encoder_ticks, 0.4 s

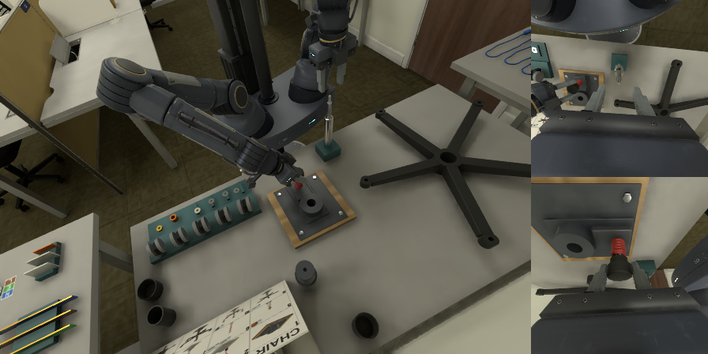R joints 57 32 51 125 -19 34 -78, 361 -166 792, 6 55 -83, -99 12 0, 43. L joints -51 11 -5 107 -13 76 39, 295 31 987, 0 0 -100, 20 98 0, 50. Torso joints 405. Base. Camera 737 -421 1426, -56 22 -80, 57 80 -18
2693,2409,2633,3473,1827,2433,1162,43,1464,2178,1986,3270,1898,2916,2494,50,405,0,0,2048

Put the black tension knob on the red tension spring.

2690,2408,2631,3474,1826,2434,1165,62,1464,2178,1986,3269,1898,2916,2494,50,405,0,0,2048
